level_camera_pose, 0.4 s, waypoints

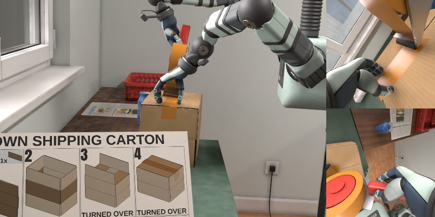R 68 159 1746, 53 64 -56, 10 61 79, 15, tips 6 24 104, 17 50 105, 5 53 106, -11 56 103. L 34 308 1519, 0 100 0, 98 0 -22, 47, tips 13 -10 105, 18 -70 105, 3 -69 105, -10 -71 102. Base. Camera 1274, 1 22 98, 100 -4 0
R517540686553564444510561579015t500500500i500500500m500500500r500500500 L509577630500600500598500478047t500500500i500500500m500500500r500500500 B500500500

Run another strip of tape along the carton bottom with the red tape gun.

R519540689554562443510563577000t512541477i500478488m500487494r501489497 L509578630500600500597500477048t500501500m500499500
